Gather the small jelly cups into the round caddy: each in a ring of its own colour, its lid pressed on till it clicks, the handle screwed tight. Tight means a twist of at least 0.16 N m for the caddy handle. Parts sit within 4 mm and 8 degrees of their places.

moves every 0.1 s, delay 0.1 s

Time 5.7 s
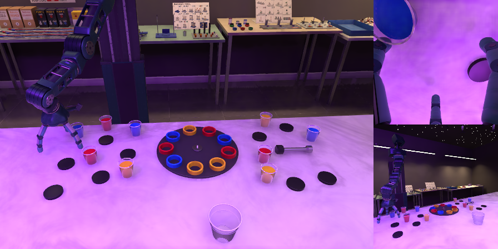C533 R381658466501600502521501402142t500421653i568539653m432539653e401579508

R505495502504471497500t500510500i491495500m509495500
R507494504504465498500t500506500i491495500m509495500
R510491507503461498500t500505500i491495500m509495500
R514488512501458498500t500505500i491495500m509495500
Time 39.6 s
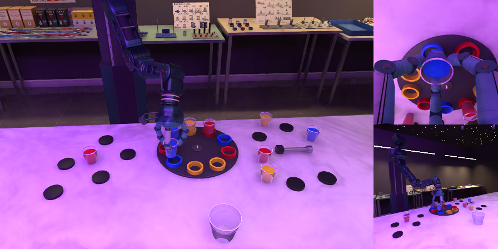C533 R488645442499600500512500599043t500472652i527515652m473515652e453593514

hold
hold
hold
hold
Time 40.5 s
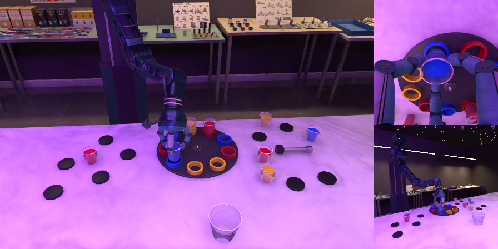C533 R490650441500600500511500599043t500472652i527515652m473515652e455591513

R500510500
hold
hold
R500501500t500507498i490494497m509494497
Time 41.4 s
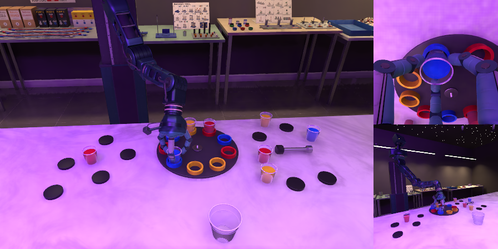C533 R490654441500600500511500599047t500470652i528516652m472516652e455591513

R500487500t500493500i505503500m495503500
R497477500t500488500i509505500m490505500
R486471501500502500500t500487500i510506500m490506500
R473471502501505500500
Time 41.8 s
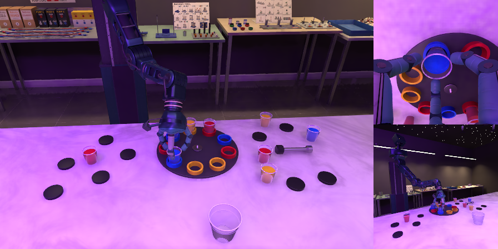C533 R490649441500600499511501599059t500463652i533519652m467519652e454591514

R459480502501508500500
R449491502500509501500
R444498503500510501500
R444500503501511500500
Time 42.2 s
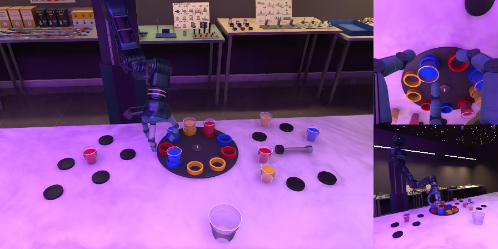C533 R474640442500600499521501598075t500454652i540523652m460523652e446597516

R445500504501512500500
R446500504500512501500
R446500503500512501500
R445500503501512500500
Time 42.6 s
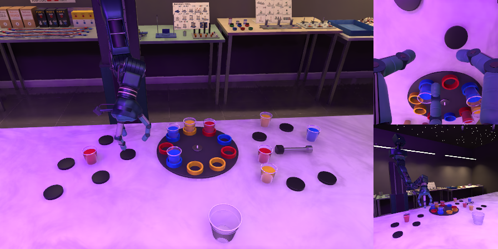C533 R450640444500600500538500593075t500454652i540523652m460523652e436603519

R445500503500513500500
R446501503500513501500
R450504503500512501500
R458506502500510501500
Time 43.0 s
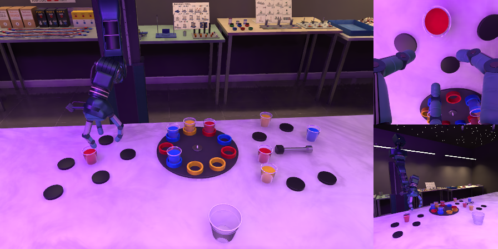C533 R426640445500600500555500584075t500454652i540523652m460523652e426605521

R472511502500507501500
R486515501
R496511500500501500500
hold
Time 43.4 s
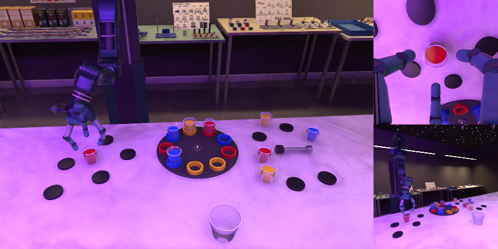C533 R413644446500600500563500577075t500454652i540523652m460523652e422606523

hold
R500499500
hold
hold
R500511500t500505500i496498500m504498500
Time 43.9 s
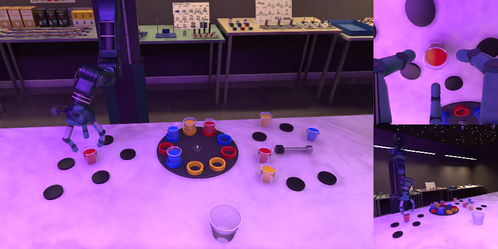C533 R413645446500600500564500577075t500454652i540523652m460523652e422606523

R501521500
R501524501i496498500m504498500
R500520500t500505500i496498500m504498500
R500513500i496498500m504498500
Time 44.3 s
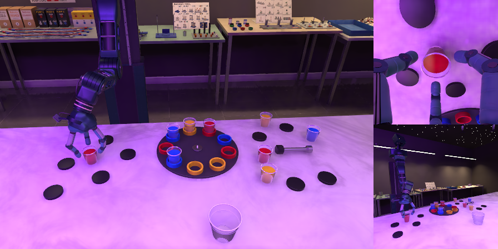C533 R413653446500600500564500577067t500459652i536521652m464521652e422607524

R500505500t500504500i496498500m504498500
R500501500t500504500i496498500m504498500
R500501500t500504500i496498500m504498500
R500500500t500504500i496498500m504498500
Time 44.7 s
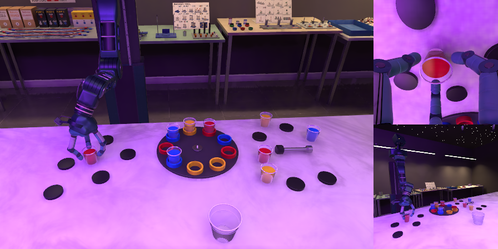C533 R413656446500600500564500577056t500465652i532518652m468518652e422607525

Rt500504500i496498500m504498500
Rt500504500i496498500m504498500
Rt500504500i496498500m504498500
Rt500499500i496498500m504498500
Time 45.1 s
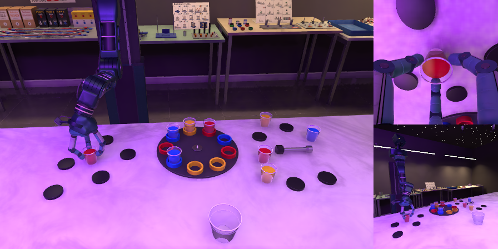C533 R413656446500600500564500577046t500469652i527516652m473516652e422607525

Rt500502499i497498499m503498499
Rt500507498i492495497m508496497
R500499500t500512497i487492495m512493495
R500491500t500511497i487492495m513492495
R503482501
R514476503500497500500t500510496
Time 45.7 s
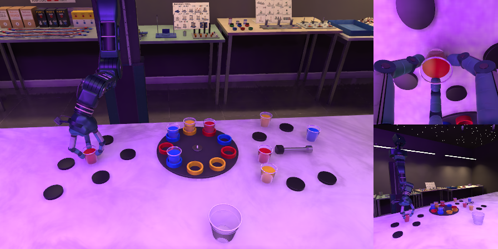C533 R413653446500600500564500577043t500471652i526515652m474515652e422607524

R528475506500493500500m512493495
R542483509501489500500
R551493511501487500500
R555498512500486500500
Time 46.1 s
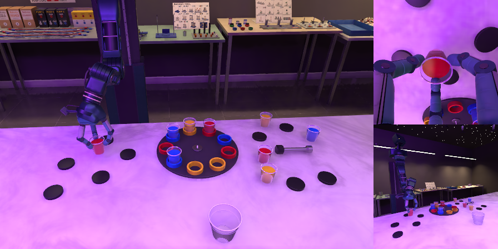C533 R427645449500600500554500584043t500471652i526515652m474515652e427608526

R555500512500486500500
R554500511500486500500
R554500511501486499500
R554500511501486499500
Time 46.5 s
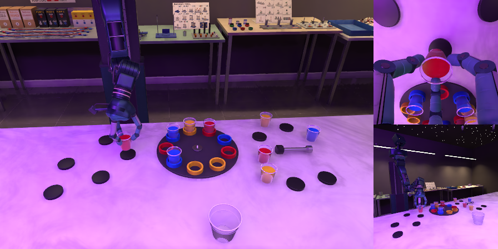C533 R448645453499600500537501593043t500471652i526515652m474515652e433608528

R553500511500487499500
R550500511500488499500
R545500510500489500500
R534499508500492500500
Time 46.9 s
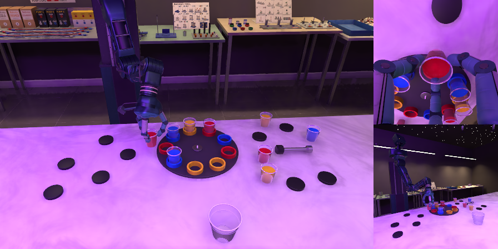C533 R471645458499600500518500598043t500471652i526515652m474515652e441606529

R523499505500494499500
R511500502
hold
R500499500
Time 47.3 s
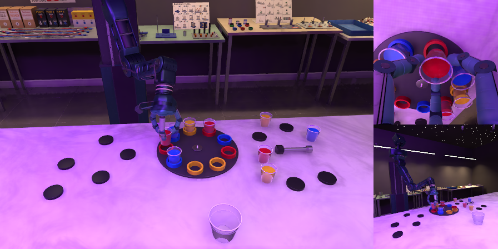C533 R482645460499600500509500600043t500471652i526515652m474515652e446605529

hold
R500501500
R500511500
R500520500i487492494
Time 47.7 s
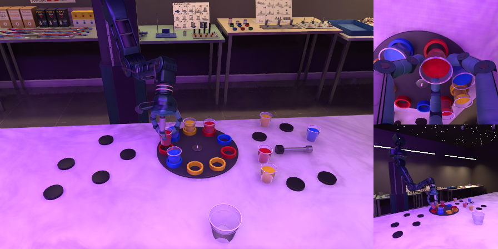C533 R482646460500600500509500600043t500471652i526515652m474515652e445605529

R501521500
R501516500
R500509500
hold
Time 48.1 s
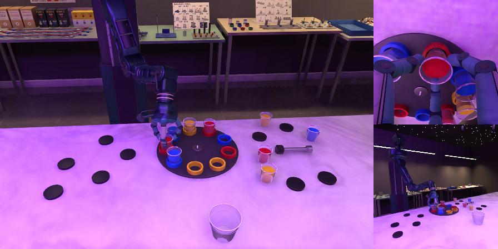C533 R482653460500600500509500600043t500471652i526515652m474515652e445606530

hold
R499501500t500507498i491494497m509494497
R500502500t500503499i497498499m503498499
R500501500t500499500i501500500m499500500
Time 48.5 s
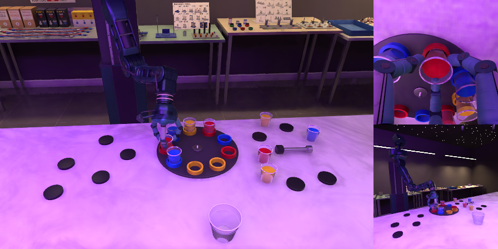C533 R482653460500600500509500600043t500470652i526515652m474515652e445606530

Rt500499500m499501500
R500499499t500498500i501501500m499501500
R500497499t500498500i502501500m498501500
R500489500t500494500i505503500m495503500
